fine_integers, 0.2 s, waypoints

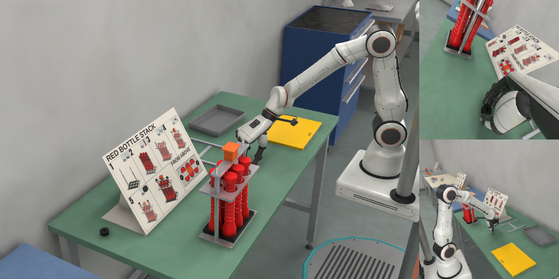R 509 280 33, 3 4 -100, 50 86 5, 23, tips 22 45 176, 33 88 178, 9 89 178, -14 57 92, -30 55 83. Base. Camera -229 1718 1052, 47 -73 -49, -84 -54 0
50877,27972,3281,8112,30173,728,2252,2151,4498,17645,3340,8839,17818,881,8920,17774,-1420,5707,9231,-3041,5546,8330,0,0,0

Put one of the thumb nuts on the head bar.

50771,27950,4597,8114,30177,737,507,2422,7320,16601,3140,7339,17318,798,7560,17200,-1420,5707,8831,-2941,5646,7930,-6,-9,0
